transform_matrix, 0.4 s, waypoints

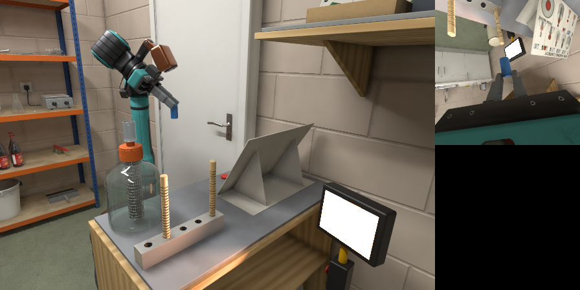R 681 -192 405, 60 49 -63, -63 78 1, 20. Camera 1347 -599 517, -72 63 -29, 65 76 1
matrix: -0.496 -0.630 0.598 0.681 -0.392 0.777 0.493 -0.192 -0.774 0.010 -0.633 0.405; gripper: 0.020

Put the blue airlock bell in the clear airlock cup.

matrix: -0.599 -0.320 0.734 0.605 -0.197 0.947 0.253 -0.272 -0.776 0.007 -0.631 0.415; gripper: 0.014
